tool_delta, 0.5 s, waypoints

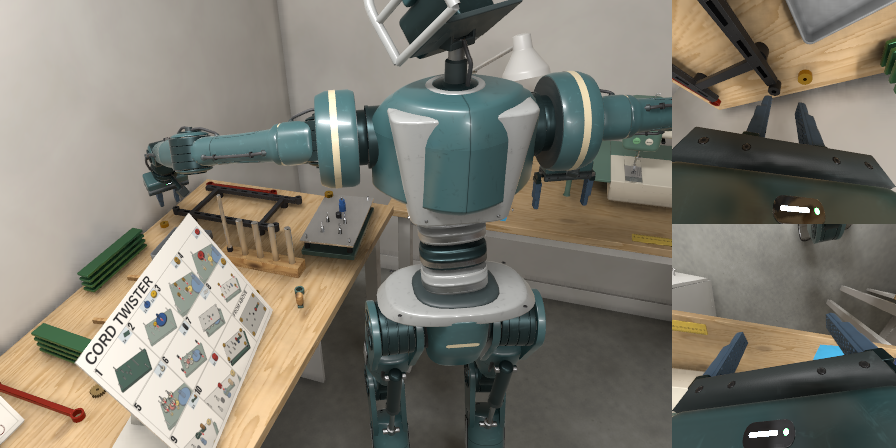R 508 758 1191, 0 100 0, -100 0 -3, 110. L -538 781 1368, -23 89 40, -86 0 -51, 34. Base. Camera 869, -4 55 83, 100 7 0

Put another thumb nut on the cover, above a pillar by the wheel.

R500500500 L509529535489494480500 B500500500
